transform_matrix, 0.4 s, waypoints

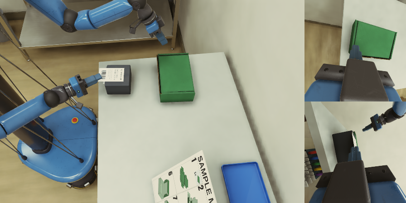R 387 -9 956, 90 43 0, 0 0 100, 0. L 694 114 1029, 49 -18 -85, -5 -98 18, 0. Base. Camera 566 -681 1827, 5 51 -86, 100 -9 0
right matrix: -0.433 0.002 0.902 0.387 0.902 0.000 0.433 -0.009 0.001 1.000 -0.002 0.956; gripper: 0.000
left matrix: 0.869 -0.052 0.492 0.694 0.042 -0.983 -0.179 0.114 0.493 0.176 -0.852 1.029; gripper: 0.000
base: 0.000 0.000 0.000

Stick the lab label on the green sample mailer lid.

right matrix: -0.433 0.043 0.900 0.387 0.901 0.001 0.434 -0.009 0.018 0.999 -0.039 0.961
